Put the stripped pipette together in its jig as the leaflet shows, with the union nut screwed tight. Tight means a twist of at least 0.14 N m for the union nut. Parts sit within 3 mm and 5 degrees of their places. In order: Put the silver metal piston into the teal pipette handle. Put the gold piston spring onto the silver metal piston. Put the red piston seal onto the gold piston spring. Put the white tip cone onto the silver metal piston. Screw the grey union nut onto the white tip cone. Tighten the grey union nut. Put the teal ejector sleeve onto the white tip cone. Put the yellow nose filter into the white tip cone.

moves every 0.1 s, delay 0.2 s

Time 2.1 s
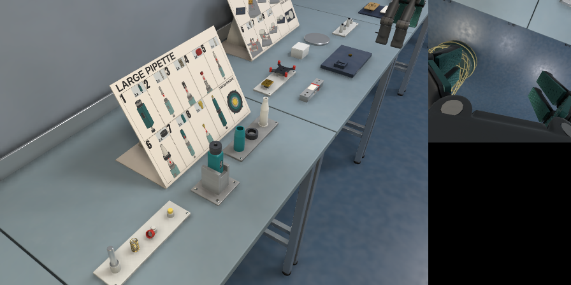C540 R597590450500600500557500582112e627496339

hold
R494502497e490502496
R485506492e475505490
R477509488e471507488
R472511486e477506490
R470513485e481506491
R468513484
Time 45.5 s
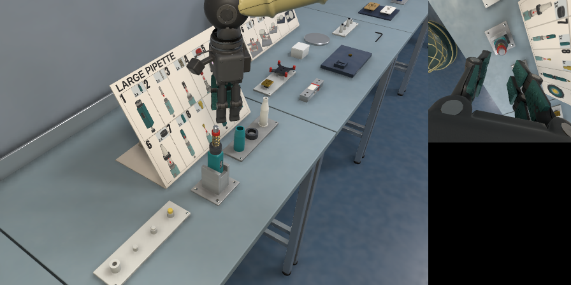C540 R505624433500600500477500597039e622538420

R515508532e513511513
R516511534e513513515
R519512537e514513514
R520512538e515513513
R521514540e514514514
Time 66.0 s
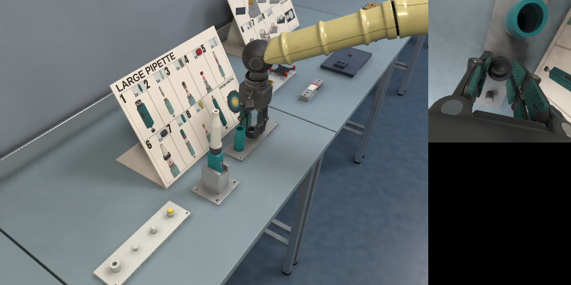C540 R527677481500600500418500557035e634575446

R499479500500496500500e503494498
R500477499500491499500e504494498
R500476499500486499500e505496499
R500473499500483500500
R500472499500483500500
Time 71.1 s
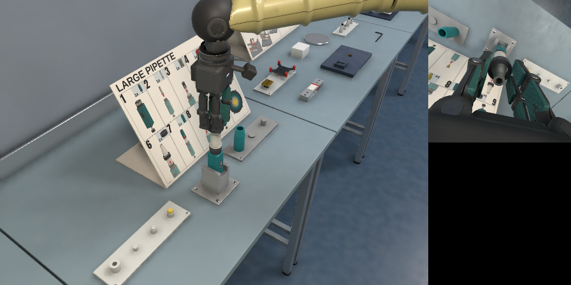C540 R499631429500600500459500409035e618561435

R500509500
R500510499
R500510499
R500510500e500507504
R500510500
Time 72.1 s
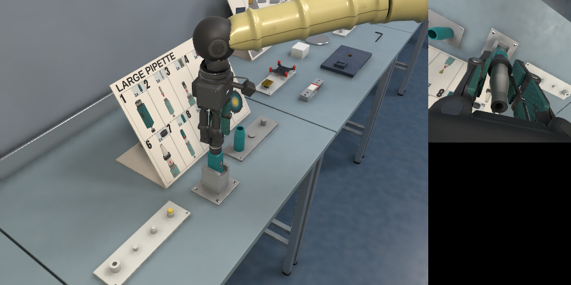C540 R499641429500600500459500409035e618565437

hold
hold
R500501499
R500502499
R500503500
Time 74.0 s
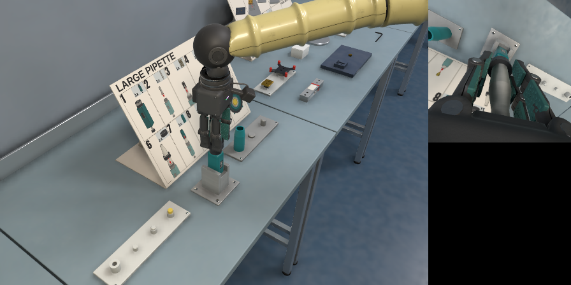C540 R499645429500600500459500409035e617566438

R500502500500517500500
R500502500500533500500e499493496
R499502499500539500500
R500502499500539500500
R500502499500539500500e498490493
R500502499500539500500
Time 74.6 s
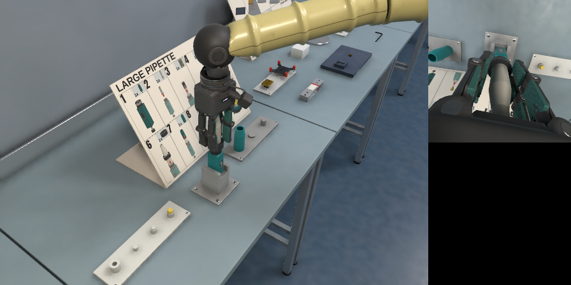C540 R499645429500600500422500438035e617561435

R500502500500539500500
R500502500500539500500e498489493
R500502500500539500500
R499502500500539500500
R499502499500539500500
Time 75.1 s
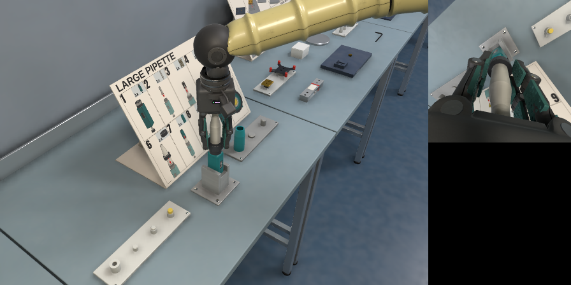C540 R499645429500600500400500500035e616556431

R500503499500540500500e496488490
R500503500500540500500
R500503500500536500500
R499503500500522500500
hold
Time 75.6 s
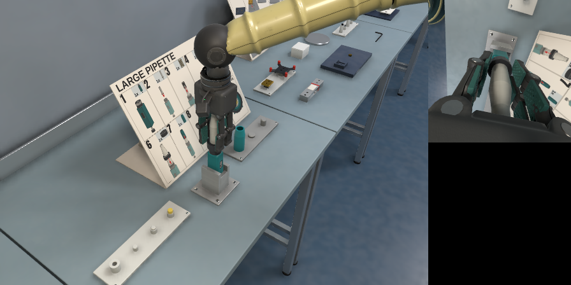C540 R500645429500600500432500573035e613547424

R499503500500502500500
hold
hold
R500503500500516500500e498497496
R500503500500533500500
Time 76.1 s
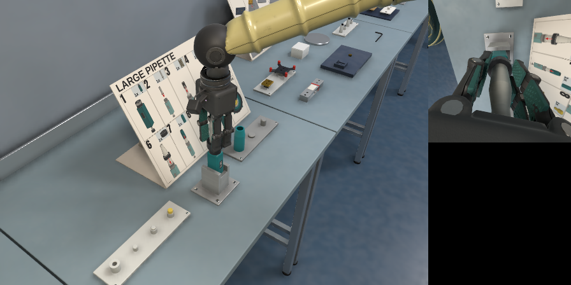C540 R499645429500600500442500582035e612546423

R500503500500538500500
R500503500500539499500e492487485
R500503500500539499500
R500503500500539500500
R499503499500539500500e490487482
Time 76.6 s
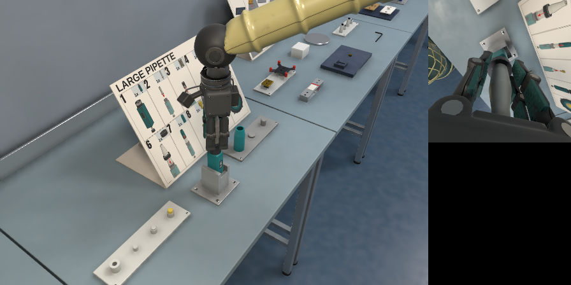C540 R499645429500600500500500600035e609539415

R499503499500539499500
R500503500500539499500
R500503500500539500500e490489481
R500503500500539500500
R500503500500539500500
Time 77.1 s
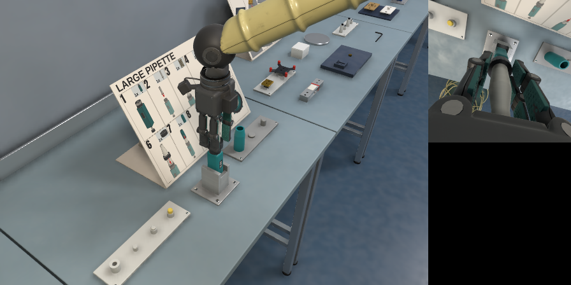C540 R499645429500600500568500573035e603532404

R500503500500539500500
R500503500500536500500e487493479
R500503500500523500500
hold
hold
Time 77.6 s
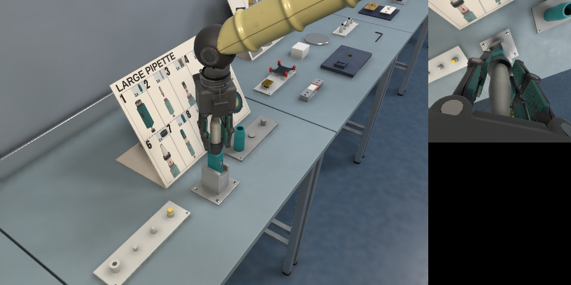C540 R499645429500600500599500517035e598527394

R500503500500516500500
R500503500500532500500e487495481
R500503500500538500500
R500502500500538500500
R500502500500538500500e484497476
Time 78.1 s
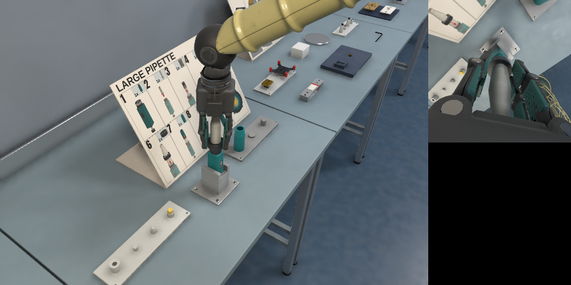C540 R499645429500600500599500486035e594526389

R500502500501538499500
R500502499500538499500
R500502499500538500500e484500477
R500502500500538500500
R501502500500538500500
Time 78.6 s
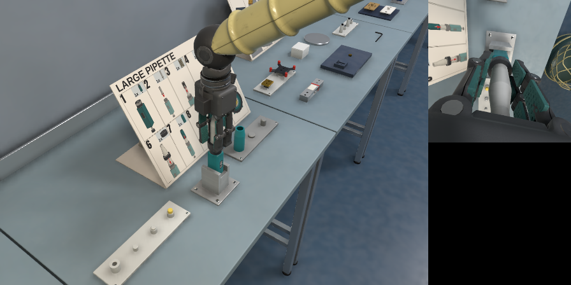C540 R499645429500600500564500424035e586524375

R500502499500538499500
R501502499500535499500e484504478
R501502500500522500500
R501502500
hold
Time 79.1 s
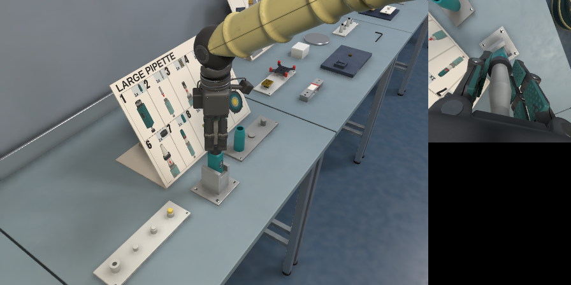C540 R499645429500600500499500400035e577525362

R500502499500500499500
hold
hold
R501501500
R500500500500500500516
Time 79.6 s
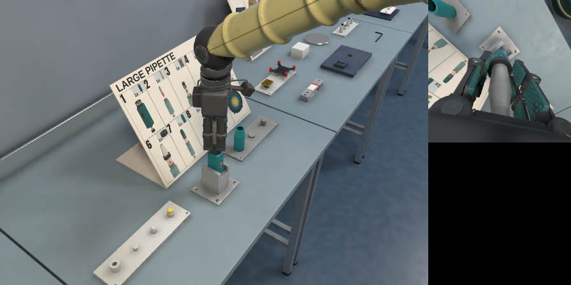C540 R499645429500600500492500400035e576525361

hold
hold
hold
R500500500500496500500
R501500500500478500500
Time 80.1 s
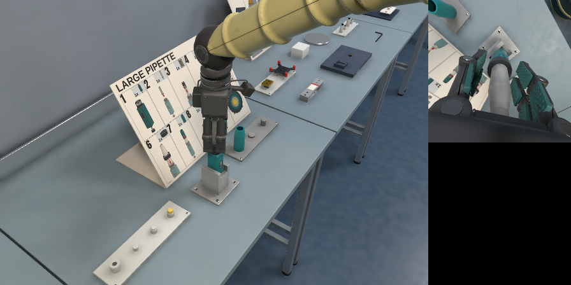C540 R499645429500600500492500400052e576525361

R501500500500458500500
R500499500500449500500e523497534
R500499499500448500500
R500499499500448500500
R500500499500448500500e522503536
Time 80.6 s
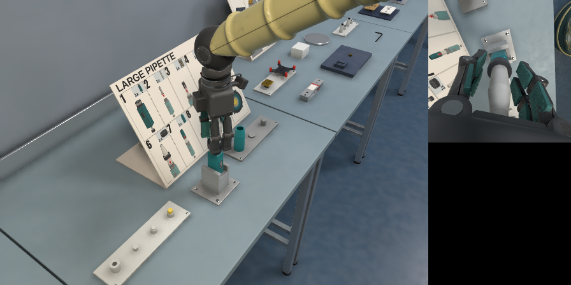C540 R499645429500600500553500415052e586524374

R500500500500449500500
R500501501499449500500
R500500499499448500500e520511535
R500500499500448500500
R500500500500448500500e518514533
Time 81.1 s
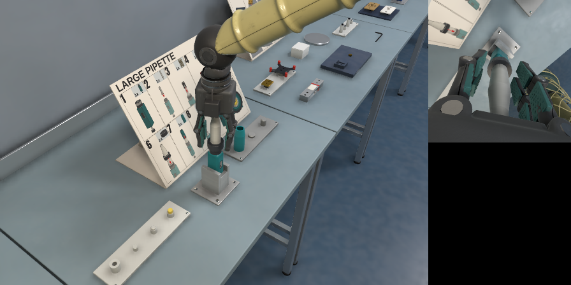C540 R499645429500600500599500489052e595526389

R499500500500449500500
R500500500500449500500
R500500499500448500500e515518530
R500500499500448500500
R500501501500449500500
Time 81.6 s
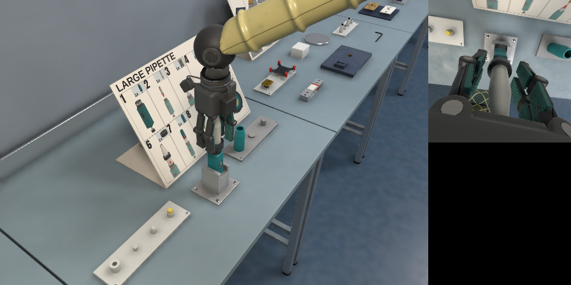C540 R499645429500600500562500578052e604533406

R500500500500449500500e511521525
R500500499500448500500
R500500500500448500500
R499500500500448500500e507520520
R499500500500449500500
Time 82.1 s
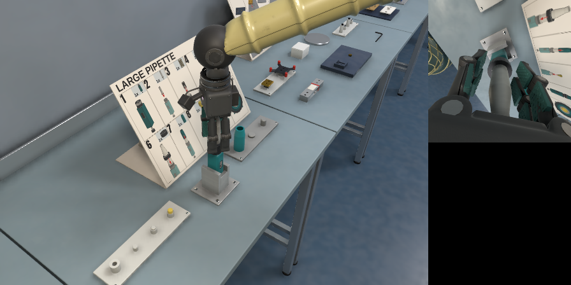C540 R499645429500600500468500595052e611544420

R500500500500448500500
R500500499500448500500e506520516
R500500499500448500500
R500500500500448500500
R500500499500448500500e503518512
